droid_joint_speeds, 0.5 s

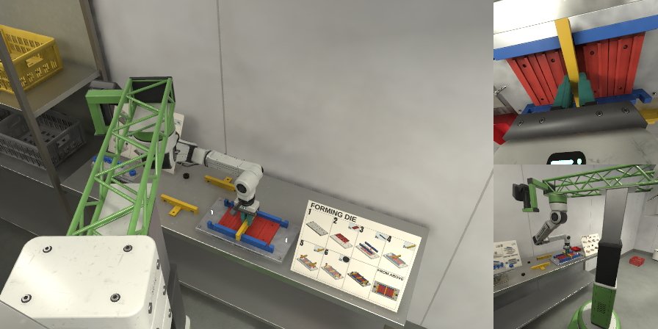R joints 0 53 107 117 -50 -94 -94, 420 -300 66, 1 0 -100, 45 89 0, 16. Torso joints 601. Base. Camera -844 -316 1475, 76 1 -65, 0 -100 -1

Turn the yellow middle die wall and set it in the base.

[-0.01, -0.02, 0.04, -0.04, 0.03, 0.04, 0.02, 1.00, 0.000, 0.000, 0.000, 0.000]
